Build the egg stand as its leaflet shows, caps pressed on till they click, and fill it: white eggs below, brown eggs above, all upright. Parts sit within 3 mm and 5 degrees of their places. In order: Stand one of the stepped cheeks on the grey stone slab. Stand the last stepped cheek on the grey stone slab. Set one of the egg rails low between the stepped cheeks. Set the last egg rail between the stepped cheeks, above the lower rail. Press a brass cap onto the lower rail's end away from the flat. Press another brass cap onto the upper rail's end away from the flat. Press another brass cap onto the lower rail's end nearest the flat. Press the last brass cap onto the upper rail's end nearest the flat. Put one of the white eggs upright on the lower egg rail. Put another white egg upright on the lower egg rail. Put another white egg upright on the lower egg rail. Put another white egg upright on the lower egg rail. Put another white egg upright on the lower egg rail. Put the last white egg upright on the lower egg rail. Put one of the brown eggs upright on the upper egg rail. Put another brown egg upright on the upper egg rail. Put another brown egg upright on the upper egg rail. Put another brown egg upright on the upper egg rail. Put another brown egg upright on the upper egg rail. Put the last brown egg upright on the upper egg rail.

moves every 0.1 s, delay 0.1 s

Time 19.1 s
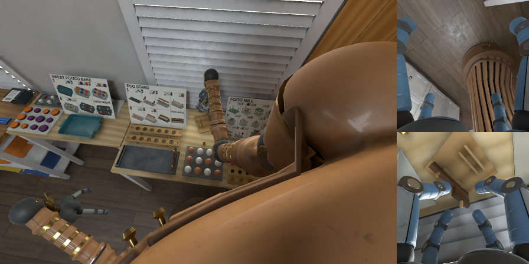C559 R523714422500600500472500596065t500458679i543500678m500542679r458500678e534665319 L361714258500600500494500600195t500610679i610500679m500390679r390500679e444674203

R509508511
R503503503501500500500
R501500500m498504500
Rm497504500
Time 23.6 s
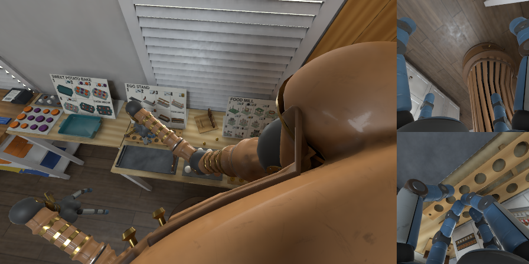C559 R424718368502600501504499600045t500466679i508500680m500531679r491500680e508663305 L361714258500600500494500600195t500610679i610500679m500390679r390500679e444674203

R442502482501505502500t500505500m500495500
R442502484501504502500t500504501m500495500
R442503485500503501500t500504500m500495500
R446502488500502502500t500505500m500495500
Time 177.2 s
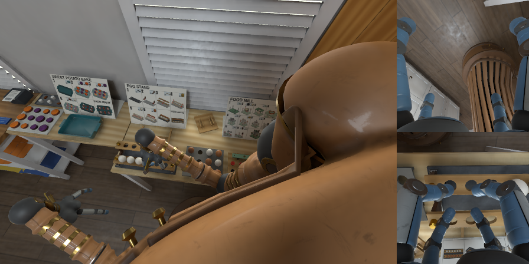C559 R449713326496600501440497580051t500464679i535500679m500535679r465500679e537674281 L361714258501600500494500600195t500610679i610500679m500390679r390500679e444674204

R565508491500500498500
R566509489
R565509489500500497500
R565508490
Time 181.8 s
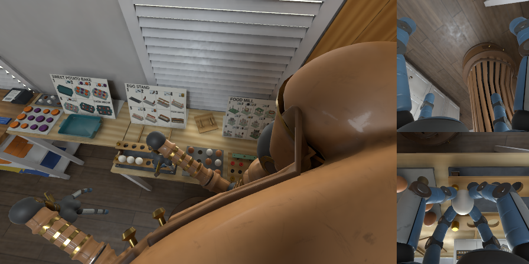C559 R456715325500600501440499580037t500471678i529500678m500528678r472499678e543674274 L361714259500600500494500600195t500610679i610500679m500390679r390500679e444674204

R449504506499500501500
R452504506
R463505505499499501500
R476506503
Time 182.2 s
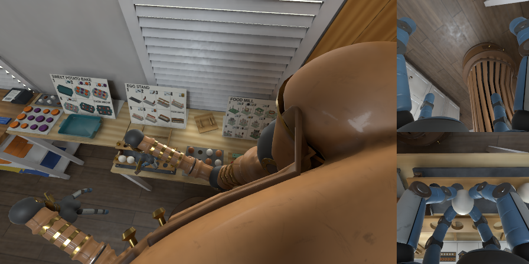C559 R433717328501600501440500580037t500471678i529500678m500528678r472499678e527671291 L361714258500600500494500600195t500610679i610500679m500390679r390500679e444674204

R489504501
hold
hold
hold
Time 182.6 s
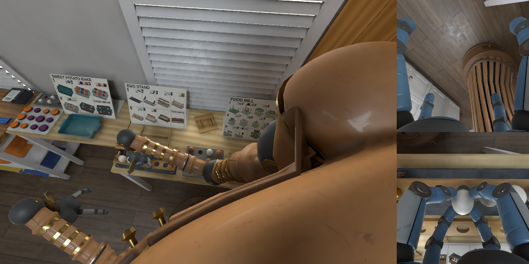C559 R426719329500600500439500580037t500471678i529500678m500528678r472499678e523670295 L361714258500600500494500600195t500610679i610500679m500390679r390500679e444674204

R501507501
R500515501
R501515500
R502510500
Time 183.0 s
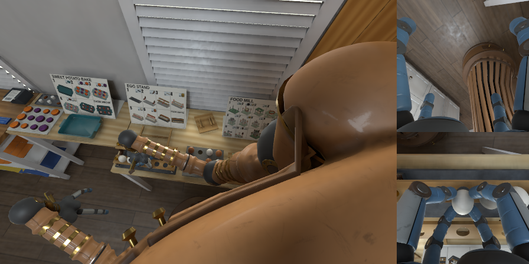C559 R426722329500600500439500580037t500471678i529500678m500528678r472499678e523670295 L361714258500600500494500600195t500610679i610500679m500390679r390500679e444674204

R502504500
R501501500500501500500
Ri489501495r509502497
hold
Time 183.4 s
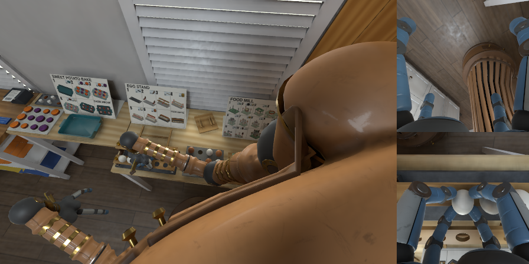C559 R426725329500600500440500580037t500471678i529499678m500528678r472499678e523670295 L361714258500600500494500600195t500610679i610500679m500390679r390500679e444674204

Rt500504498i491501496m500492497r507501497
R502501500t500502500i497500499m500497499r503500499
Rt500499500i501500500m500501500r500500499
R501501500t500499500i501500500m500501500r499500500
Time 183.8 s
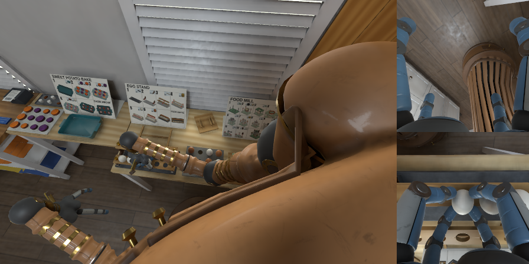C559 R426725329500600500440500580038t500471678i529499678m500528678r472499678e523670295 L361714258500600500494500600195t500610679i610500679m500390679r390500679e444674204

Rt500498500i502500500m500502500r498500500
Rt500498500i502500500m500502500r497500500
Rt500497500i503500500m500503500r496500500
Rr497500500
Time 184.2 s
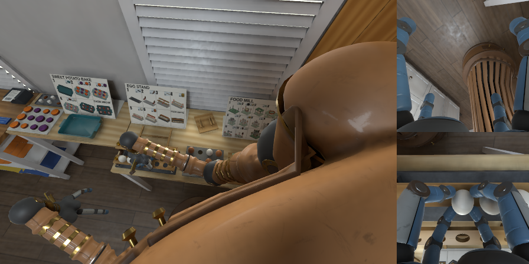C559 R426725329500600500440500580042t500468678i532499679m501530679r470499678e523670295 L361714258500600500494500600195t500610679i610500679m500390679r390500679e444674204

R502498499i502500500m500503500
R502488499t500499500m500503500r498501500
R503475500500500501500i501501500r498501501
R510463501502500504500
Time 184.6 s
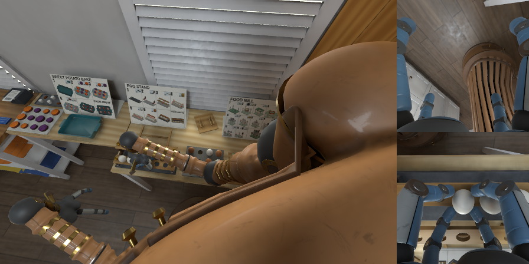C559 R426723329500600500440500580048t500466678i534499679m501533678r467499678e523670295 L361714258500600500494500600195t500610679i610500679m500390679r390500679e444674204

R521459502503500505500
R535468505502500505500i501500500m499501500
R546481509502500503500
R552492511502500501500
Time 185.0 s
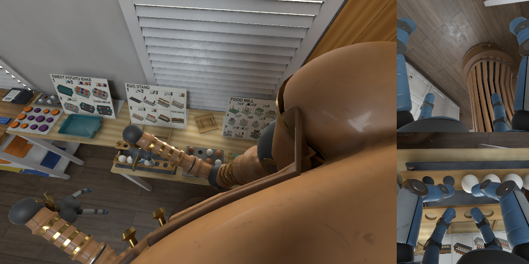C559 R434708330493600503440493580050t500465678i535500679m500535679r465500679e530672289 L361714258501600500494500600195t500610679i610500679m500390679r390500679e444674204

R554498512t500499500
R554505512501500499500
R553510511501500498500
R553510510501500497500
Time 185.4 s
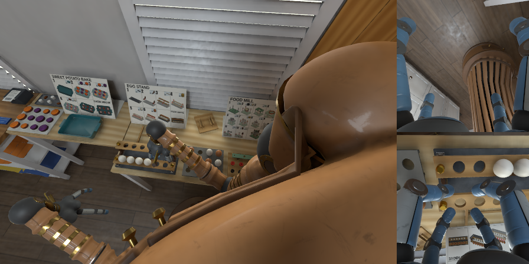C559 R457706335491599505440490579051t500465678i535500679m500535679r465500679e542674276 L361714258501600500494500600195t500610679i610500679m500390679r390500679e444674204

R554509511500501497500
R554509512500501497500
R554509513500500497500
R553509512499500497500
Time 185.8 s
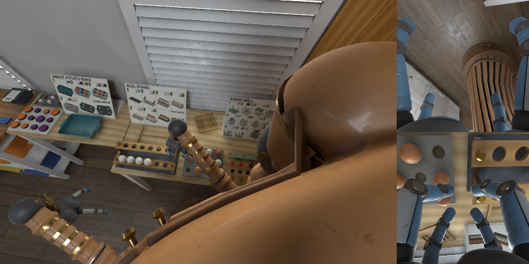C559 R480711340493600505440492580051t500465678i535500679m500535679r465500679e551674264 L361714258501600500494500600195t500610679i610500679m500390679r390500679e444674204

R553509512499500497500
R554510511499500497500
R553512509499500497500
R549516508499501497500
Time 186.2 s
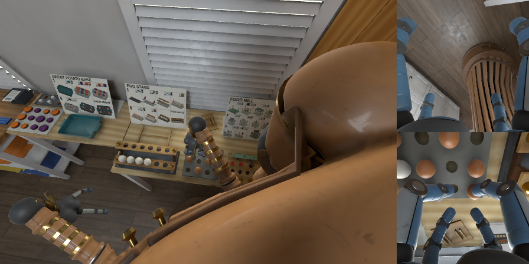C559 R503715345497600503439495579051t500465678i535500679m500535679r465500679e555672256 L360714259501600500494500600195t500610679i610500679m500390679r390500679e444674204

R543519507499501498500
R531519506499500498500
R518517504499500498500
R508510502499500499500
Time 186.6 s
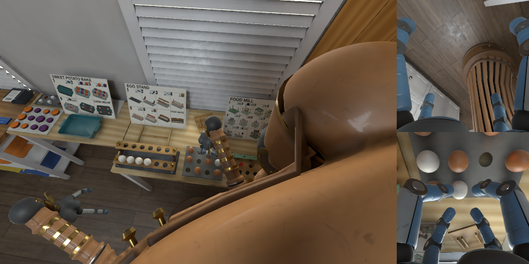C559 R521723349499600501440499580051t500464678i535500679m500535679r465500679e557671252 L360714259500600500494500600195t500610679i610500679m500390679r390500679e443674204

hold
hold
hold
R501500499
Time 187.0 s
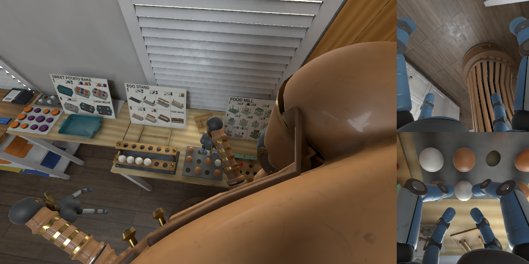C559 R523725349500600500440500580051t500464678i535500679m500535679r465500679e557671252 L360714259500600500494500600195t500610679i610500679m500390679r390500679e444674204

R501501499
R500507499
R499514499
R499517499
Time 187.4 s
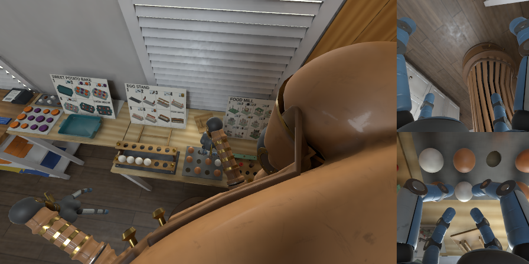C559 R523727349500600500440500580051t500465678i535500679m500535679r465500679e557671252 L360714259500600500494500600195t500610679i610500679m500390679r390500679e444674204

R499517499
R500513499
R500510499
R501505499
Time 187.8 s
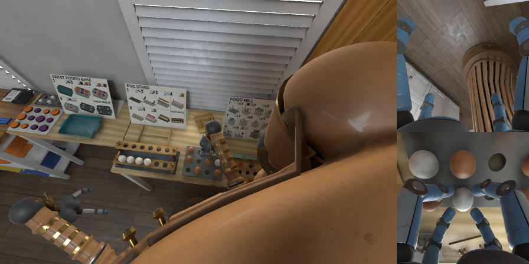C559 R523734349500600500440500580051t500465678i535500679m500535679r465500679e557671251 L360714259500600500494500600195t500610679i610500679m500390679r390500679e444674204

hold
hold
hold
Rt500505500i494500500m500495500r506500500
Rt500510500i489500500m500489500r512500500
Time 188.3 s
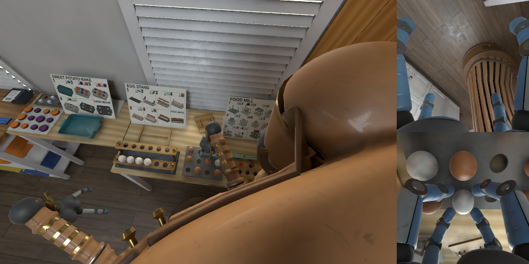C559 R523735349500600500440500580051t500465678i535500679m500535679r465500679e557671251 L360714259500600500494500600195t500610679i610500679m500390679r390500679e444674204

Rt500511500i488500500m500489500
Rt500502499i496500498m500497498r504500498
Rt500502497i493500495m500494496r508500495
Rt500505496i490500493m500490494r511500493
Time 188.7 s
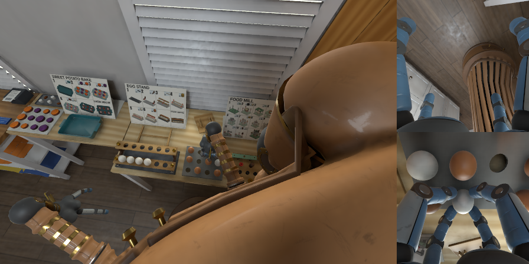C559 R523735349500600500440500580039t500471679i529500680m500530679r471500680e557671251 L360714259500600500494500600195t500610679i610500679m500390679r390500679e444674204

R500494500t500504498i492500496m500493497r508500496
R500483499m500493497r509501496
R495471498501500500500t500505498i491500496m500492496r510501495
R485463496502500501500t500506498i489500496m500491496r511501495
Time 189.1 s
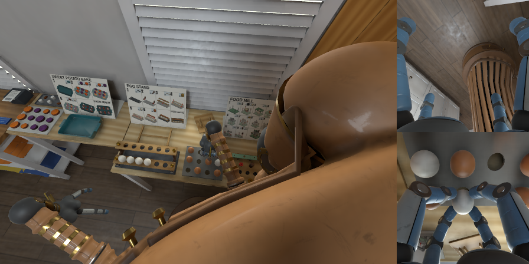C559 R522730348500600500440500580038t500471678i529500678m500529678r472500679e557671251 L360714259500600500494500600195t500610679i610500679m500390679r390500679e444674204

R473463492502500501500
R463469489502500501500i489501495r511500495
R456476487501500502500
R452482485501500502500
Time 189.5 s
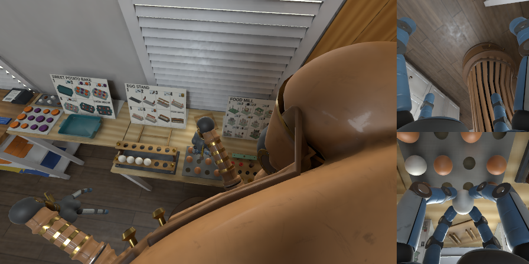C559 R508716345498600504440496580037t500472678i528500678m500529678r472500678e557672253 L360714259500600500494500600195t500610679i610500679m500390679r390500679e444674204

R450486486501500502500
R450490487500500503500
R451493487500500503500
R451493486
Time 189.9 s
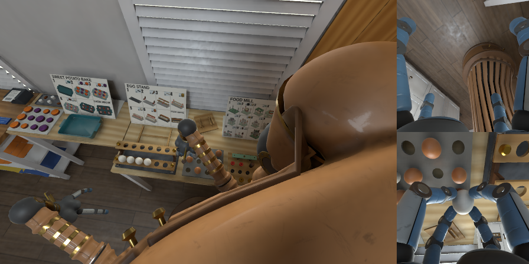C559 R486710340496600505440493580037t500472678i528500678m500529678r472500678e553673259 L360714259500600500494500600195t500610679i610500679m500390679r390500679e444674204

R450494485500500502500
R449496484499500503500
R449498484
R450501486499499501500
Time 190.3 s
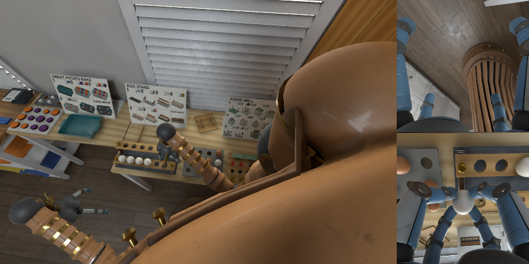C559 R463708333494600505441492580037t500472678i528500678m500529678r472500678e547674269 L361714259500600500494500600195t500610679i610500679m500390679r390500679e444674204

R452507487498499500500
R456514489497500499500
R466519492497500498500
R481521495497500497500
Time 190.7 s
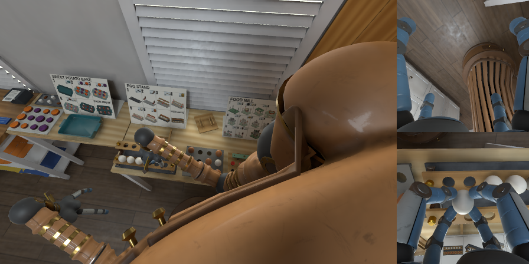C559 R443713328497600503440496580037t500472678i528500678m500529678r472499678e536674282 L361714258500600500494500600195t500610679i610500679m500390679r390500679e444674204

R493516498498500497500
hold
hold
R502500500
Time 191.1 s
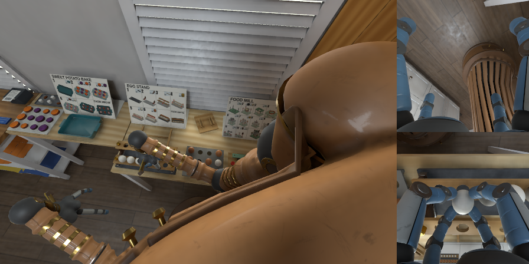C559 R439718327501600501440500580037t500472678i528500678m500529678r472499678e532673287 L361714258500600500494500600195t500610679i610500679m500390679r390500679e444674204

hold
R501504500
R501512500
R502515500
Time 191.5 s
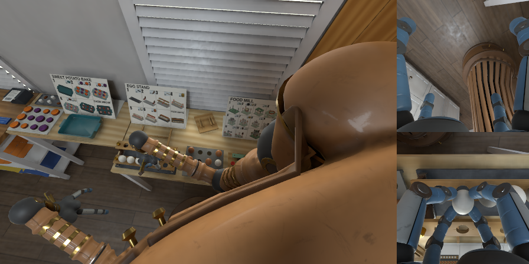C559 R439720327500600500440500580037t500472678i528500678m500529678r472499678e532673286 L361714258500600500494500600195t500610679i610500679m500390679r390500679e444674204

R502512500500500501500
R502508499
hold
hold
